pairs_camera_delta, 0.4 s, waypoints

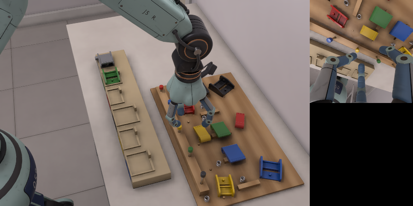R 74 38 913, -1 68 73, 23 71 -66, 50, tips 0 -21 146, 49 28 146, -18 11 147. Base. Camera 794, 0 -69 -73

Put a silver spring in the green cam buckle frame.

position x=+74 y=+64 z=-31 rotation rx=-0.5 ry=+7.0 rz=+7.5 grip=-1 thumb thumb_x=+0 thumb_y=-1 thumb_z=+0 index index_x=+1 index_y=+0 index_z=+0 middle middle_x=-1 middle_y=+0 middle_z=+0 | base forward=+0 left=+0 turn_left=+0.0
